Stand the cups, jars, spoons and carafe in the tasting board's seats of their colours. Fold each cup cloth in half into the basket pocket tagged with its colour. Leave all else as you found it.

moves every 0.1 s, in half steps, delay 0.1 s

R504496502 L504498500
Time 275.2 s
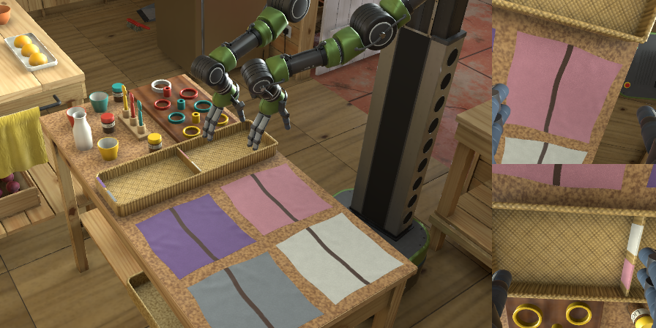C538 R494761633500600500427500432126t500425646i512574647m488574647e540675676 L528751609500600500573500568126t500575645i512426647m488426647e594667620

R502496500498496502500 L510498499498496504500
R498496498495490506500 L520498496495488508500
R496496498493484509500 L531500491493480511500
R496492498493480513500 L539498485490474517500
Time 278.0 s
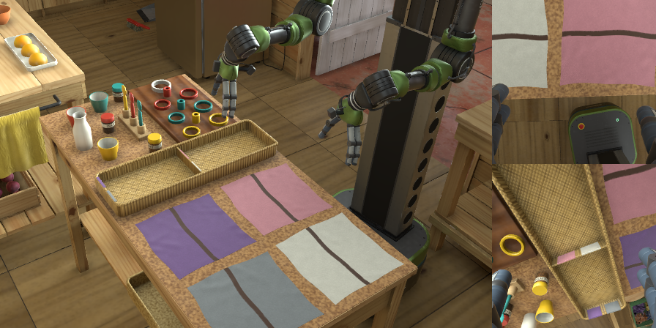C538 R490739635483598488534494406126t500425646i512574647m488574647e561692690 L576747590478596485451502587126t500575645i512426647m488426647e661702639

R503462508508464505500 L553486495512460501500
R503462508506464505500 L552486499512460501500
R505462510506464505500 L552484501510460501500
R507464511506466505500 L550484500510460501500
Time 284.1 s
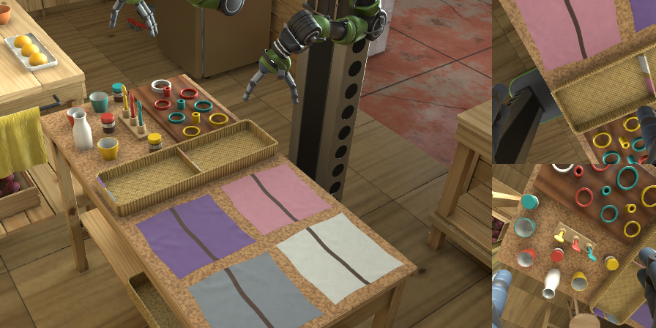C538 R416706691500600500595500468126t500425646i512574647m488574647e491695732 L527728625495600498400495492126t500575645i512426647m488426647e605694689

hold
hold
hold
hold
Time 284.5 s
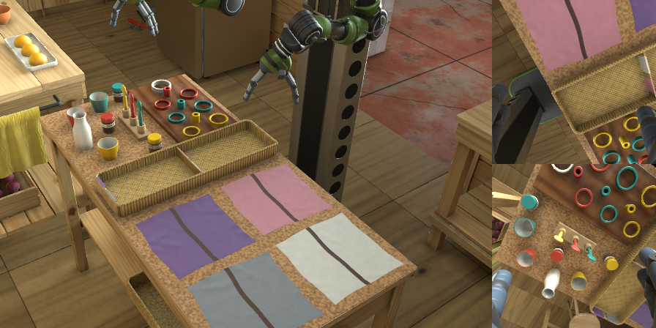C538 R417706691500600500595500468126t500425646i512574647m488574647e491696732 L528728625495600498400495492126t500575645i512426647m488426647e605694689

R502502502 L502500502
R502508502e500510500 L502508502e500510500
R504522502e500524500 L502522502e500524500
R502538502e498540500 L502540500e500540498
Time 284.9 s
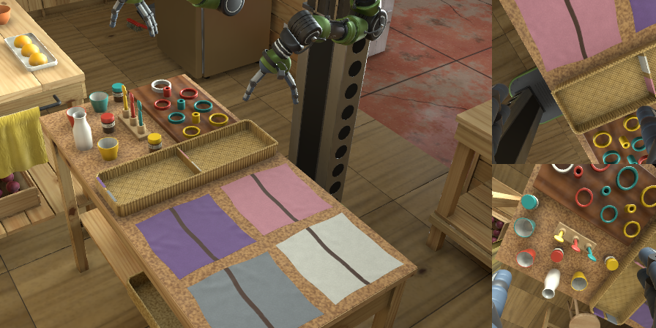C538 R417706691500600500595500468126t500425646i512574647m488574647e491696732 L528728625495600498400495492126t500575645i512426647m488426647e605694689

R502552500e500550500 L502554500e500550500
R502564500e502556502 L502564500e500554502
R502566500e504558502 L502566502e502556502
R502562502e502558502 L502562502e502556500
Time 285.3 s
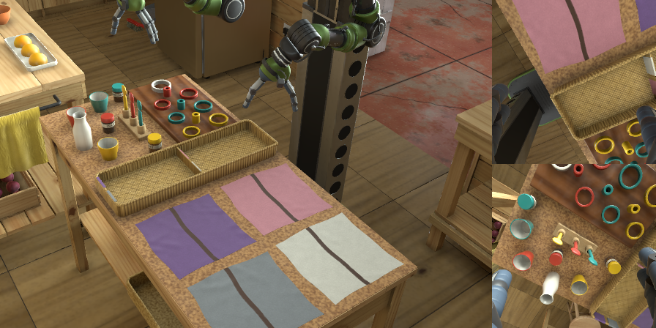C538 R417714691500600500595500468126t500425646i512574647m488574647e491703732 L528736625495600498400495492126t500575645i512426647m488426647e605701689

R502558502e500556500 L502558502e500556500
R502556502e500556500 L502556500e500556500
R502552502e498556500 L502552500e498556498
R502554502e500556500 L502554500e500556500
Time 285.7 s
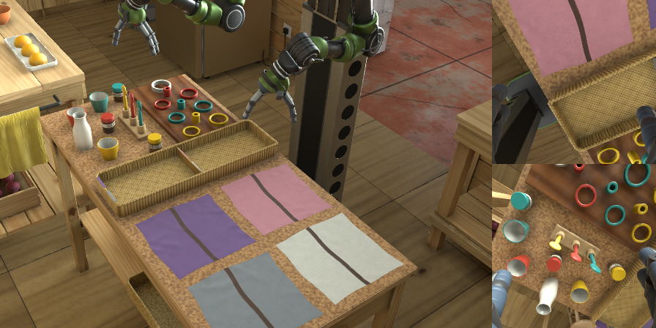C538 R417724691500600500595500468126t500425646i512574647m488574647e491712732 L528746625495600498400495492126t500575645i512426647m488426647e605710690

R502554502e498556500 L502554502e500556498
R502554500e500556500 L502556502e500556500
R502554500e498556498 L502554502e500556498
R502554500e498556498 L502554500e498558498
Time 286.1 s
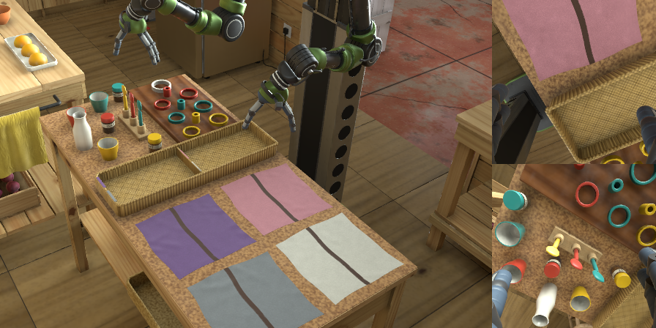C538 R417733691500600500595500468126t500425646i512574647m488574647e491721733 L528755625495600498400495492126t500575645i512426647m488426647e605719690

R502552502e498556498 L502552500e498558498
R502544502e494554495 L502546500e496558496
R502530502e494544495 L502532502e496548496
hold
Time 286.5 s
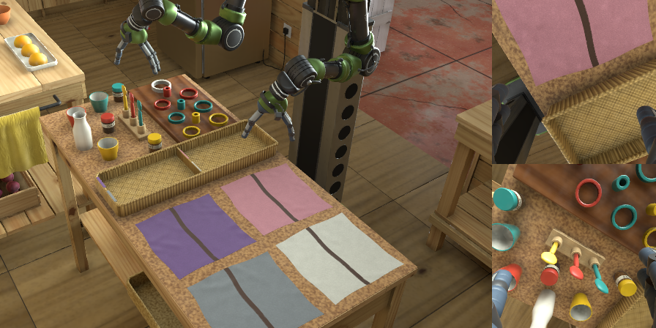C538 R417741691500600500595500468126t500425646i512574647m488574647e491730732 L528763625495600498400495492126t500575645i512426647m488426647e605728690

hold
hold
hold
R498504482500496500500t500501500i500499500m500499500
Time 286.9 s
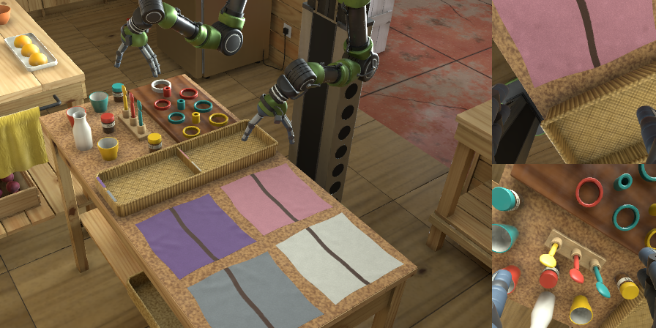C538 R417743692500600500595500468126t500425646i512574647m488574647e491733732 L528765625495600498400495492126t500575645i512426647m488426647e605732689

R493506463500492500500t500504502i500497501m500497501 L500500500
R489506443500486500500t500503500i500497500m500497500
R488506433500484500500t500506502i500496502m500496502
R487506425500480500500t500513504i500490503m500490503
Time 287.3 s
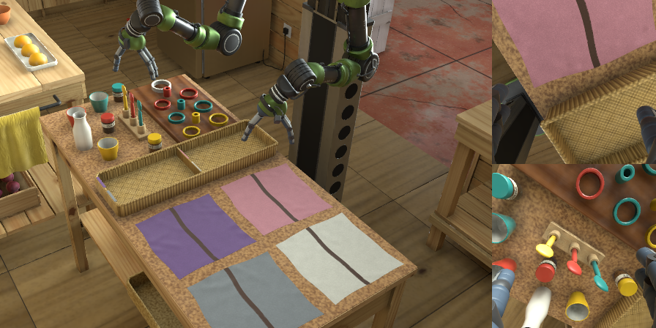C538 R415744686500600500596500473125t500428647i512571647m488571647e489732730 L528766625495600498400495492126t500575645i512426647m488426647e605732689

R483506418500480500500t500502499i500497499m500497499
R482508414498478500500i500500498m500500498
R482510412498478502500t500496497i500502498m500502498
R482510414498478502500t500501499i500498499m500498499
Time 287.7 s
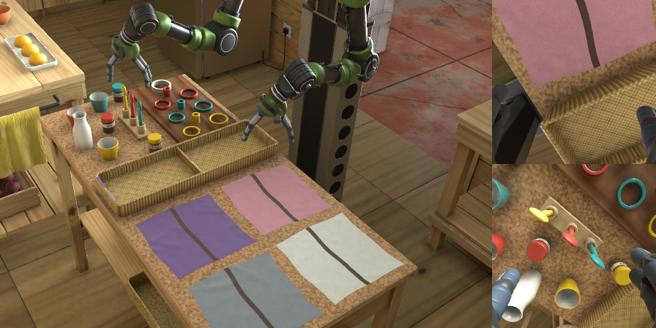C538 R412745673500600500599500484117t500433647i512566647m488566647e486729723 L528766625495600498400495492126t500575645i512426647m488426647e605732689

R481510416498478502500t500503499
R481510422500480500500t500504499i500496499m500496499
R480512428500482500500t500504500i500496500m500496500
R480516436500482500500t500503500i500499500m500499500
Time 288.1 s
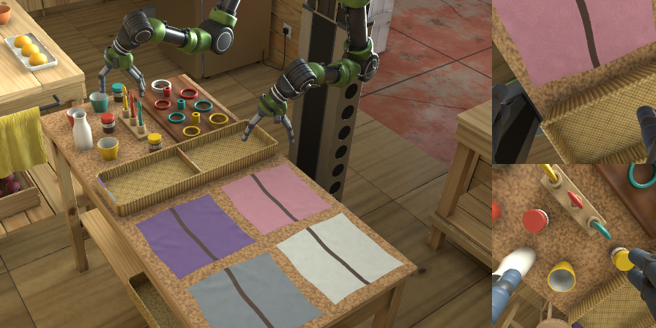C538 R409747659500600500600500495109t500436645i512563647m488563647e482725717 L528766625495600498400495492126t500575645i512426647m488426647e605732689

R479522442498482502500t500508501i500494501m500494501
R479530444498484502500t500503500i500497500m500497500
R477536444498484502500t500505501i500495501m500495501
R479544446498484500500t500514501i500489501m500489501
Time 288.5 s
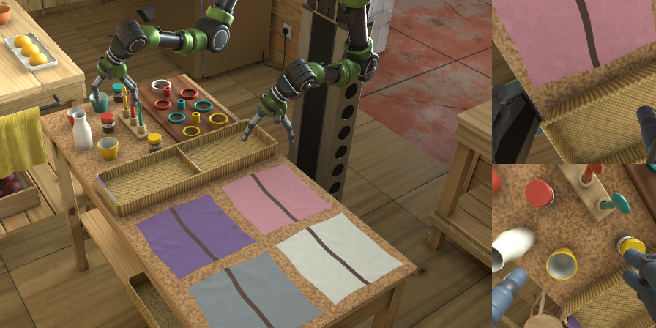C538 R405751649500600500600500505099t500442646i512558647m488558647e479721712 L528766625495600498400495492126t500575645i512426647m488426647e605732689

R479550446498484500500t500501500i500499500m500499500
R480556452498486500500t500507500i500495500m500495500
R482556458498488502500t500494499i500503499m500503499
R485556471498490502500
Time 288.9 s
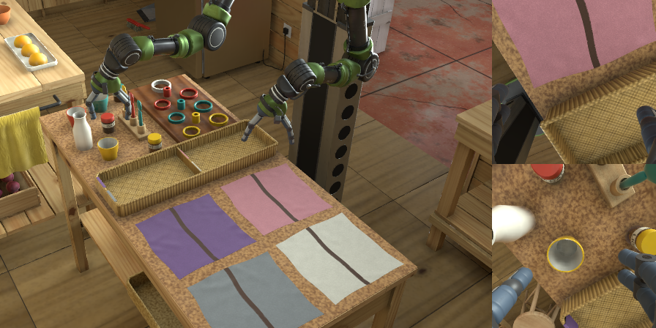C538 R401760641500600500599500513087t500448647i512553648m488553648e476716707 L528766625495600498400495492126t500575645i512426647m488426647e605732689

R488556479i500503499m500503499
R493554489
R494552495
R496554498
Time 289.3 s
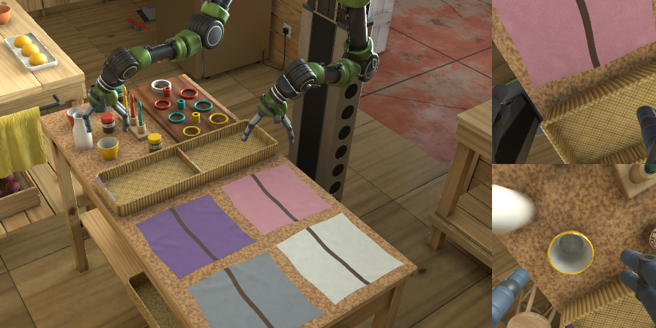C538 R399769637500600500599500517095t500444646i512555647m488555647e474714705 L528766625495600498400495492126t500575645i512426647m488426647e605732689

R498556500
R500554500
R500550500
R500544500
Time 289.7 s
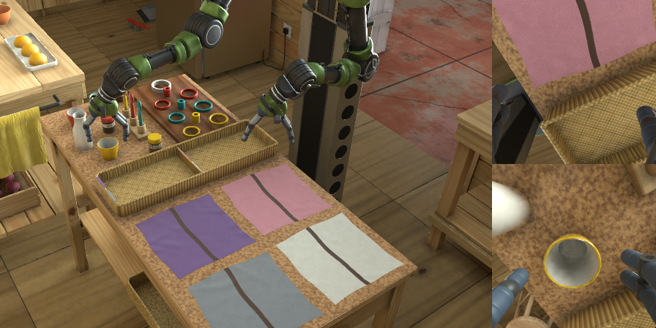C538 R398778637500600500599500517095t500444646i512556647m488556647e473713704 L528766625495600498400495492126t500575645i512426647m488426647e605732689

R500536500
R500522502
R502510502
hold
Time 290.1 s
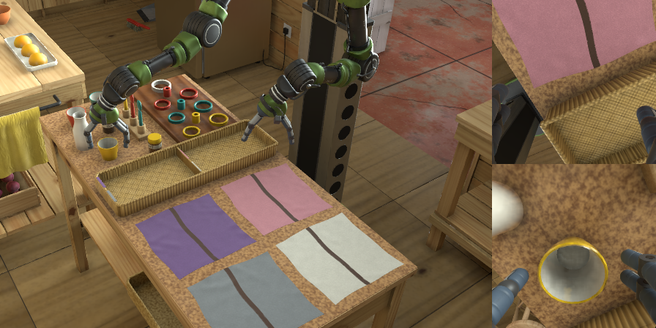C538 R398783636500600500599500517095t500444646i512556647m488556647e472712703 L528766625495600498400495492126t500575645i512426647m488426647e605732689

R502500502
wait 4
R502502502t500504500i500495500m500495500
R500506502
R500506502i500495500m500495500
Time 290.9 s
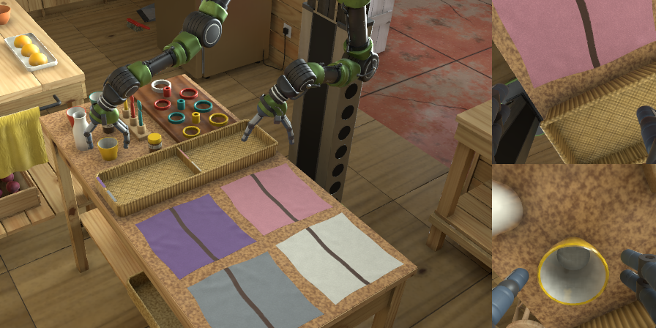C538 R398784636500600499599501517094t500444646i512555647m488555647e472712703 L528766625495600498400495492126t500575645i512426647m488426647e605732689

Rt500504500i500495500m500495500
Rt500504500i500495500m500495500
Rt500504500i500495500m500495500
Rt500504500i500495500m500495500
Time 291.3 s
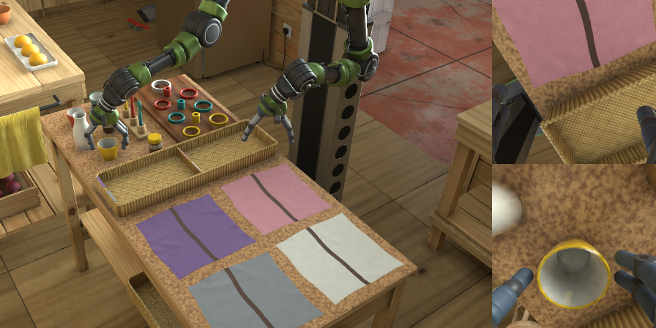C538 R398785636500600499599500517082t500449646i512548646m488548646e472711703 L528766625495600498400495492126t500575645i512426647m488426647e605732689

Rt500504500i500495500m500495500
Rt500504500i500495500m500495500
Rt500504500i500495500m500495500
Rt500504500i500495500m500495500
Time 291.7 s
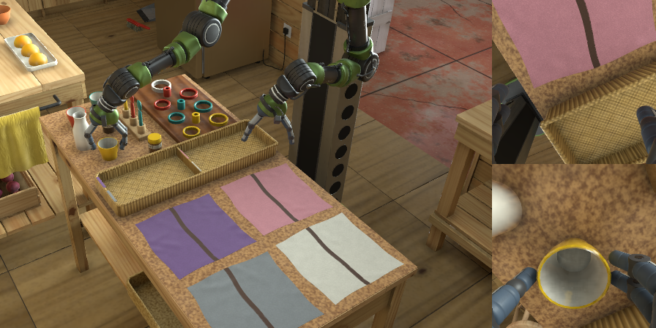C538 R398785636500600499599500517072t500454646i512543646m488543646e472711703 L528766625495600498400495492126t500575645i512426647m488426647e605732689

Rt500504500i500495500m500495500
Rt500505500i500495500m500495500
Rt500505500i500495500m500495500
Rt500505500i500495500m500495500
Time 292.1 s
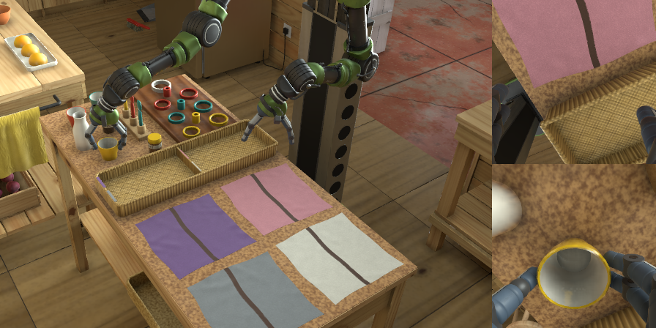C538 R398785636500600499599500517062t500458646i512537646m488537646e472711703 L528766625495600498400495492126t500575645i512426647m488426647e605732689

Rt500500499i500499500m500499500
Rt500504499i500498500m500497500
Rt500509498i500494499m500494499
Rt500512498i500492499m500492499
Rm500491499
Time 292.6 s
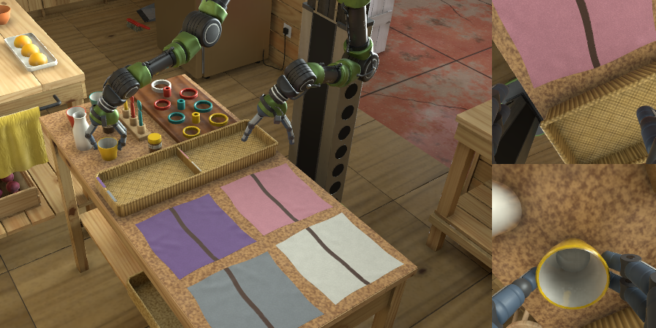C538 R398785636500600499599500517057t500461645i512535647m488536647e472711703 L528766625495600498400495492126t500575645i512426647m488426647e605732689

Rt500511499i500490499m500490499
R502498502
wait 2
R502486502
R504474500
